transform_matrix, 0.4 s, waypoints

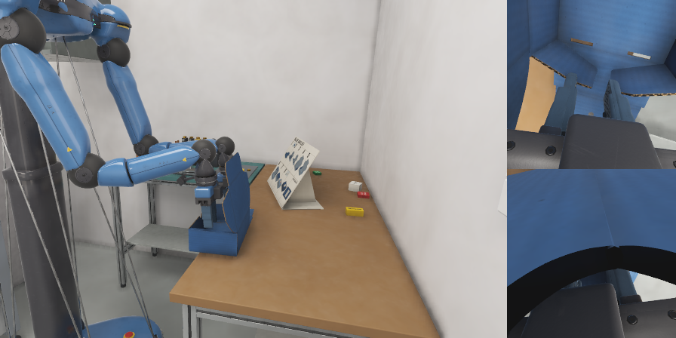R 504 -61 99, 9 -1 -100, -7 -100 0, 30. L 544 167 78, 17 -1 -99, -98 8 -17, 32. Base. Camera 706 -943 507, -8 96 -25, 100 9 3
right matrix: 0.993 -0.074 0.088 0.504 -0.074 -0.997 -0.006 -0.061 0.088 -0.001 -0.996 0.099; gripper: 0.030
left matrix: -0.077 -0.983 0.167 0.544 -0.997 0.076 -0.014 0.167 0.001 -0.167 -0.986 0.078; gripper: 0.032
base: 0.000 0.000 0.000

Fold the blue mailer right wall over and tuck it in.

right matrix: 0.994 -0.074 0.086 0.505 -0.073 -0.997 -0.005 -0.062 0.087 -0.001 -0.996 0.089
left matrix: -0.076 -0.985 0.154 0.543 -0.997 0.074 -0.014 0.166 0.003 -0.155 -0.988 0.071; gripper: 0.034
